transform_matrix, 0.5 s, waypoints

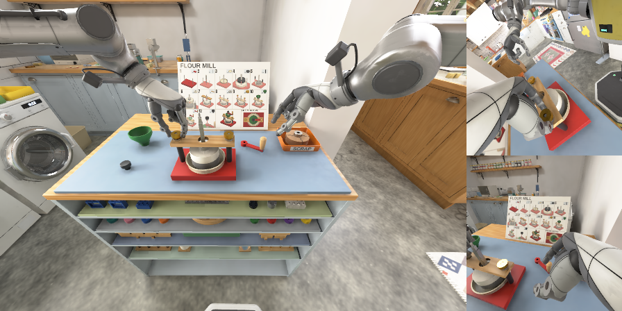R 519 -112 183, 0 58 -82, 100 -1 0, 28, tips 14 20 134, 17 81 135, 6 47 80, -11 44 71. L 533 179 144, 1 0 -100, 6 100 0, 12, tips 16 -32 134, 16 -72 135, 7 -49 68, -11 -46 61. Camera 140 2 383, 77 1 -63, 2 -100 0
right matrix: 0.007 1.000 0.003 0.519 0.817 -0.008 0.577 -0.112 0.577 -0.002 -0.817 0.183; gripper: 0.028; thumb: 0.014 0.020 0.134; index: 0.017 0.081 0.135; middle: 0.006 0.047 0.080; ring: -0.011 0.044 0.071
left matrix: -0.998 0.055 0.014 0.533 0.055 0.998 0.001 0.179 -0.013 0.002 -1.000 0.144; gripper: 0.012; thumb: 0.016 -0.032 0.134; index: 0.016 -0.072 0.135; middle: 0.007 -0.049 0.068; ring: -0.011 -0.046 0.061

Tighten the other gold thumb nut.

right matrix: 0.007 1.000 0.002 0.519 0.816 -0.007 0.577 -0.112 0.577 -0.003 -0.816 0.183; middle: 0.006 0.047 0.079
left matrix: -0.756 0.654 -0.005 0.533 0.654 0.756 0.000 0.178 0.003 -0.003 -1.000 0.144; gripper: 0.000; thumb: 0.014 -0.042 0.131; index: 0.018 -0.060 0.132; ring: -0.011 -0.047 0.060
